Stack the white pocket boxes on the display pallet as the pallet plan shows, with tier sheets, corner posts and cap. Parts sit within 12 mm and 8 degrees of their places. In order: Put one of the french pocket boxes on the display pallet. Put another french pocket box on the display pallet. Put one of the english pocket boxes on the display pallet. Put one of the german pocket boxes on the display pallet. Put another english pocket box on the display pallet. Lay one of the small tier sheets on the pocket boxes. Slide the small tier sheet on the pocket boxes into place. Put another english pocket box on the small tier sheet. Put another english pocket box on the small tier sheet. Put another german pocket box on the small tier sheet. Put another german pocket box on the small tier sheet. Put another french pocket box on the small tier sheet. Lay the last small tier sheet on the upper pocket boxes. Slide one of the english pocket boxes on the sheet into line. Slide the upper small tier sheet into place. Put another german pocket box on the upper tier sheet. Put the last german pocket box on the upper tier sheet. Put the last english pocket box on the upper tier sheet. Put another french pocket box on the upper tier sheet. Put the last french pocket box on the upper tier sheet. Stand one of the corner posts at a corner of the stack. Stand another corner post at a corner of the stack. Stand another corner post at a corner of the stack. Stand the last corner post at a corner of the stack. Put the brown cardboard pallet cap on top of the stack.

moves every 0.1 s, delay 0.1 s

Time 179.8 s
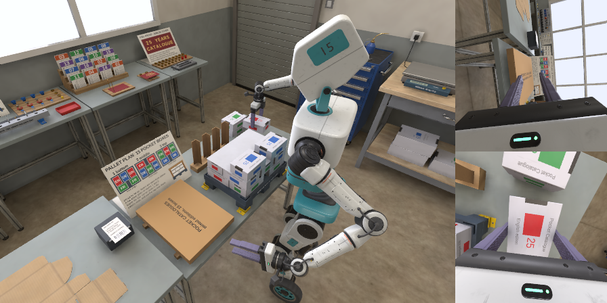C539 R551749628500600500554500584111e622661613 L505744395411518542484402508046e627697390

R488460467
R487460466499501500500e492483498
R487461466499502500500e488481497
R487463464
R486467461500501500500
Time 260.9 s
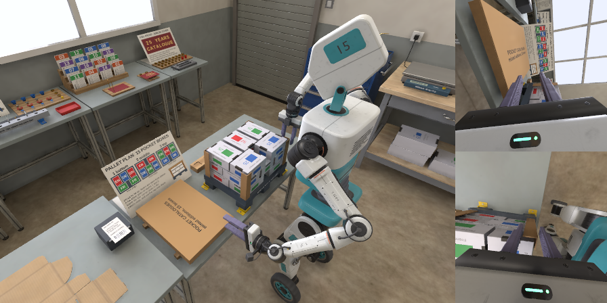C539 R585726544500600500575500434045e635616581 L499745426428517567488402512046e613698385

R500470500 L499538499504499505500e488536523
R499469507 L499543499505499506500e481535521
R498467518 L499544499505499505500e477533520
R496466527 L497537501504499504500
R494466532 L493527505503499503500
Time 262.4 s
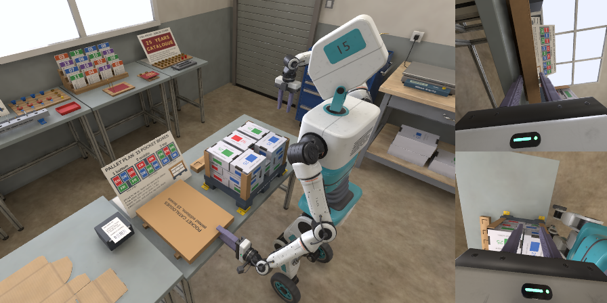C539 R579689568500600500575500434045e653613583 L489774432425500566500400500046e595724401

hold
R500500500500500500497 L501500500500500500500
hold
R500500500500500500497
L500501500500500500464
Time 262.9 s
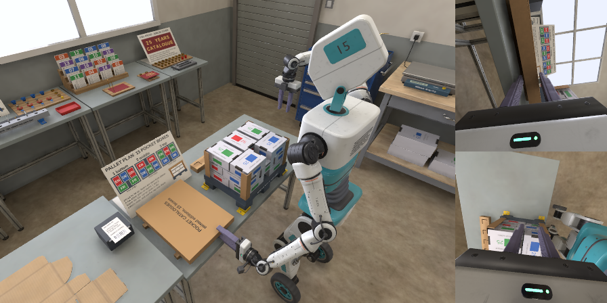C539 R579689568500600500575500434039e653613583 L490774432425500566500400500036e595724401

R500500500500500500497 L500501500
hold
R499500500500500500497
hold
R500500500500500500497
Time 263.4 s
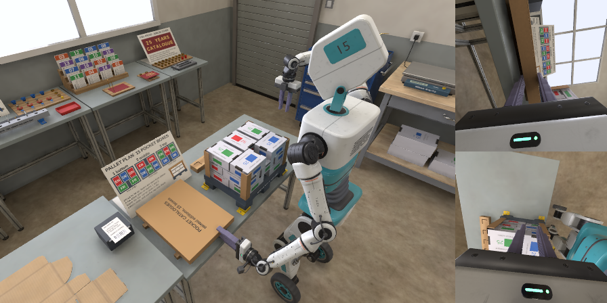C539 R579689568500600500575500434030e653613583 L490773432425500566500400500034e595725402

hold
R500500500500500500497
hold
R500500500500500499497
hold
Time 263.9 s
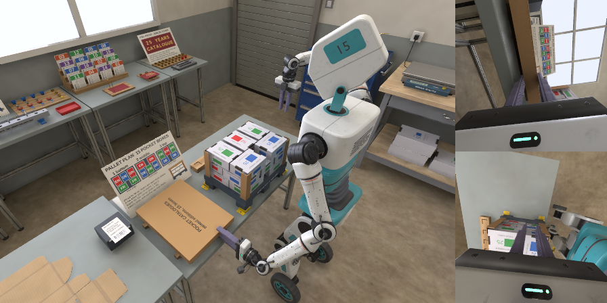C539 R579689568500600500575500434024e653613583 L490773432425500566500400500034e595725402

R500500500500500500497
hold
R500500500500500500497
hold
hold
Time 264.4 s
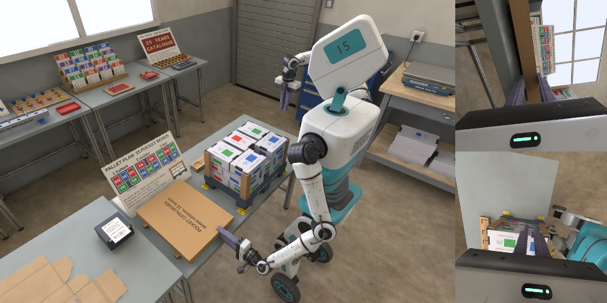C539 R579689568500600500575500434015e653613583 L490773432425500566500400500034e595725402

hold
L500490500
L500479500
L500465500
R500500500 L500457500
L500450500
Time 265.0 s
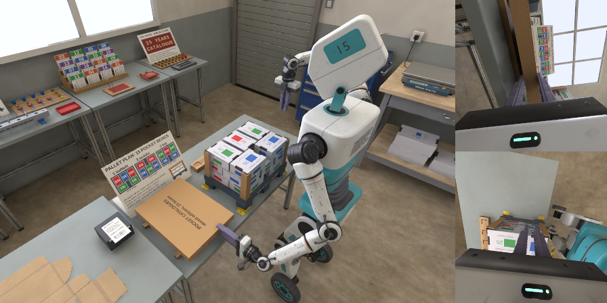C539 R579689568500600500575499434015e652613583 L490765432425502566499400501034e600720398

L500447500
L500446500
L500446500501500502500
L500447501
L500447500e511484494
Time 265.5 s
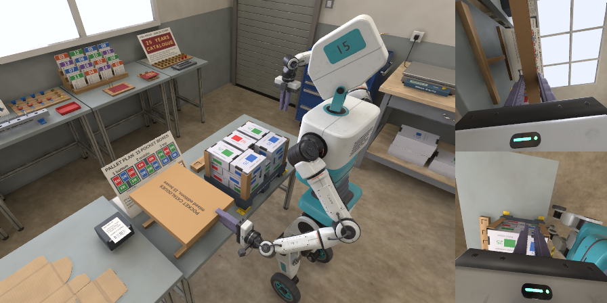C539 R579689568500600500575499434015e652613583 L489737432425502566499400501034e610707390

L501447498501502501500e510491500
L504448495501504501500e507495502
L509455492501509502500e499497498
L514465491501515502500e491501494
L514479497502517501500e484507493
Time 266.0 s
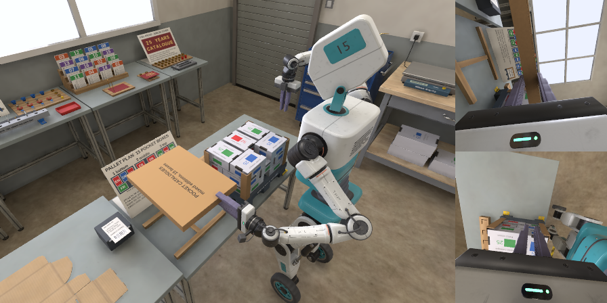C539 R579689568500600500575499434015e652613583 L492709430430502571499400501034e613699386

L513491506502517501500e481512495
R500500500 L513497512501517501500e479514497
L514498514500517501500e478514497
L514499515501517501500e477514498
L512500516501517500500e474515499
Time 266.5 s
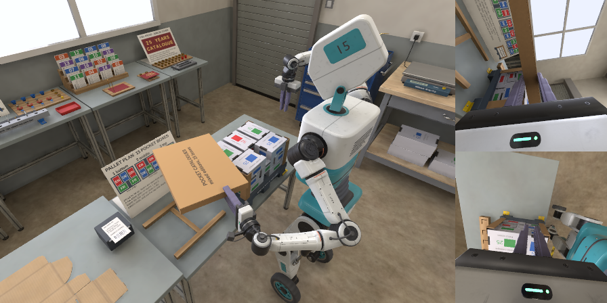C539 R579689568500600500575499434015e652613583 L499704433455501589499400501034e602704383

L510500518501518500500e470514499
L508500519500518501500e468509496
L504500520500517501500
L502500521501517500500
L501499522501517500500
